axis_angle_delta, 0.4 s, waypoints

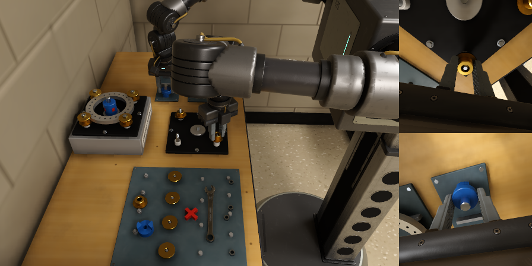R 620 -233 24, 0 0 -100, 100 3 0, 39. L 413 26 48, 0 0 -100, -82 -57 0, 25. Base. Camera 399 752 727, 7 -73 -68, -100 -10 0

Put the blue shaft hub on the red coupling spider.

right position: 0.0 0.0 0.0; gripper: 0.0
left position: 0.0 0.0 -1.1; gripper: 0.0
